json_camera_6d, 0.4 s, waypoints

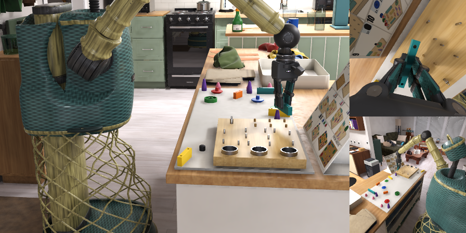R 382 -50 1612, 2 95 30, -98 8 -18, 14. Base. Camera 562, -2 -95 -30
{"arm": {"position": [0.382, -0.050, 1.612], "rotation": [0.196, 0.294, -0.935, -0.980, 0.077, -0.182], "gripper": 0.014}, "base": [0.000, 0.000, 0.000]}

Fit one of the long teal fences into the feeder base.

{"arm": {"position": [0.376, -0.002, 1.460], "rotation": [-0.115, 0.295, -0.949, -0.993, -0.018, 0.115], "gripper": 0.000}, "base": [0.000, 0.000, 0.000]}
